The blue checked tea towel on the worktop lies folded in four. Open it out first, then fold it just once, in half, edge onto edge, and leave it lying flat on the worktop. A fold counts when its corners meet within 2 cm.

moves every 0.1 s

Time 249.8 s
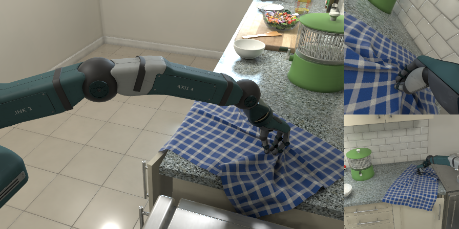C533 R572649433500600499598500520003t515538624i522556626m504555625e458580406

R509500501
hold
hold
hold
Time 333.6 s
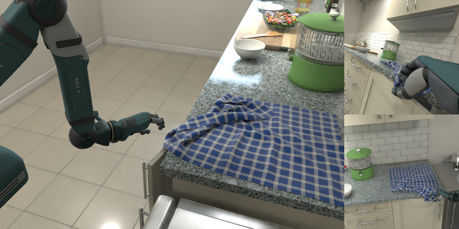C533 R483649457545569557582444504029t515525624i521568625m504569625e430543420

R501501501498499497500t500494500i500506500m500506500
R502503501497499493500t500482500i500518500m500518500
R503504502496498492500t500477500i500524500m500521500
R503504502495498492500t500482500i500518500m500518500
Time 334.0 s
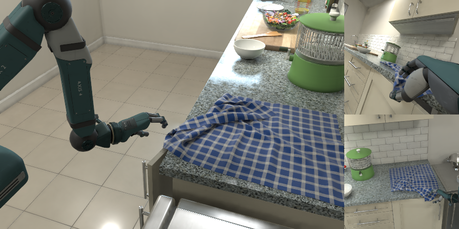C533 R484650458549568555578438507059t515510625i521585626m504584626e433546421

R502503503495498491500
R502504502496498491500
R503504502496499491500
R503504502495499492500
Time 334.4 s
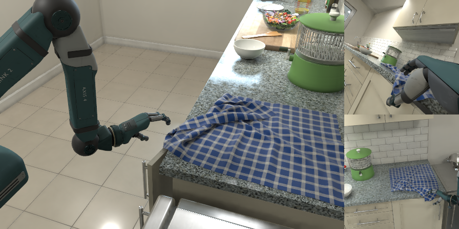C533 R485651459556565552570429513078t515501625i521593626m504593626e436550424

R503503502495499492500
R503504502496499492500
R504504502496499492500
R505504503496500493500
